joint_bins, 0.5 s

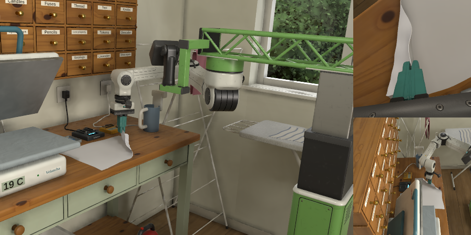R joints 41 97 -94 105 -84 84 -98, 759 91 91, 0 1 -100, 34 94 1, 2. Torso joints 378. Camera -352 1283 579, 55 -80 -25, -81 -58 6

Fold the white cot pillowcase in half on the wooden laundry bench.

72 118 122 68 125 130 62 0 128
